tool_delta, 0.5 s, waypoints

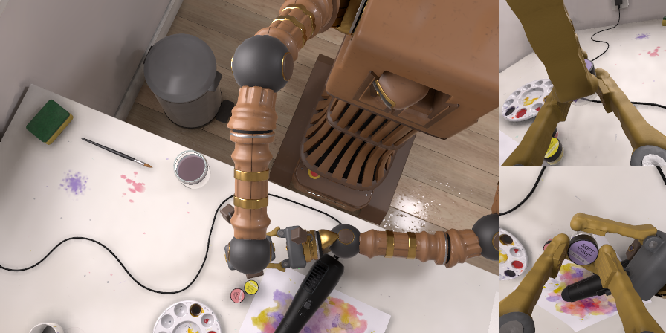R 0 1004 7, 0 100 0, 97 0 23, 31. L -6 1041 7, -99 9 -12, -12 0 99, 23. Camera 1910, 0 98 18, 100 0 0

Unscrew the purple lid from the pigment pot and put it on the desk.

R501500499500501361469 L500499500481500502477
